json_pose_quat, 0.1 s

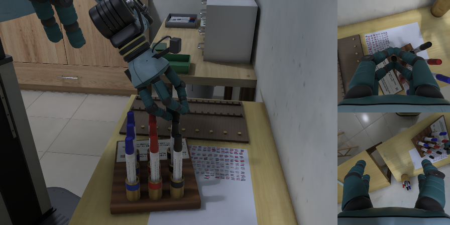R 534 -222 1138, 0 0 -100, 0 100 0, 112, tips 19 -66 131, 19 66 131, -19 66 131, -19 -66 131. L 536 84 919, 58 11 -81, 19 -98 0, 0, tips 19 5 130, 19 -6 130, -19 -5 129, -19 7 129. Base. Camera 822 -383 1241, -47 72 -51, 84 55 0
{"right": {"position": [0.534, -0.222, 1.138], "rotation": [0.000, 0.000, -1.000, 0.000], "gripper": 0.112, "thumb": [0.019, -0.066, 0.131], "index": [0.019, 0.066, 0.131], "middle": [-0.019, 0.066, 0.131], "ring": [-0.019, -0.066, 0.131]}, "left": {"position": [0.536, 0.084, 0.919], "rotation": [0.027, -0.946, -0.089, -0.310], "gripper": 0.000, "thumb": [0.019, 0.005, 0.130], "index": [0.019, -0.006, 0.130], "middle": [-0.019, -0.005, 0.129], "ring": [-0.019, 0.007, 0.129]}, "base": [0.000, 0.000, 0.000]}

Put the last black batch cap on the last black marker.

{"right": {"position": [0.535, -0.222, 1.138]}, "left": {"position": [0.538, 0.085, 0.915], "rotation": [0.028, -0.946, -0.090, -0.309], "thumb": [0.019, -0.006, 0.124], "index": [0.019, 0.012, 0.120], "middle": [-0.019, 0.008, 0.122], "ring": [-0.019, -0.007, 0.122]}}
